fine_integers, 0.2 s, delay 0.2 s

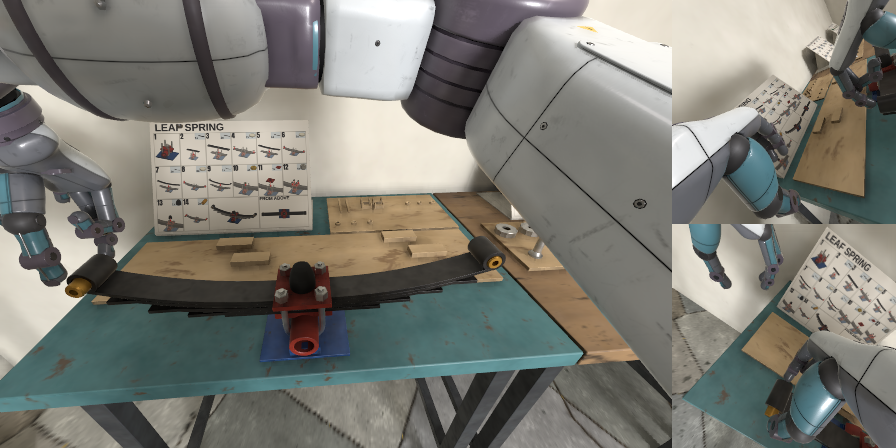R 568 312 172, -30 -1 -95, 95 3 -30, 38, tips 21 17 153, 21 97 155, 8 54 93. L 712 493 185, 17 -20 -97, -63 73 -26, 57, tips 21 -19 153, 30 -97 155, 6 -96 155. Base. Head -4 31. Camera 272 -6 388, 85 -6 -52, -7 -100 0
56799,31188,17240,-20237,-20965,3180,3794,2150,1746,15299,2136,9724,15463,830,5436,9280,71161,49314,18519,-10522,28380,-3774,5698,2132,-1903,15286,2987,-9672,15477,584,-9610,15472,0,0,0,-695,5418

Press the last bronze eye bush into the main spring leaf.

57077,31226,19137,-18841,-22898,2860,3775,2156,1717,15304,2134,9819,15463,883,5423,9208,71139,49340,18521,-10520,28377,-3775,5667,2129,-1928,15284,2984,-9662,15476,583,-9604,15473,-2,6,0,-691,5419
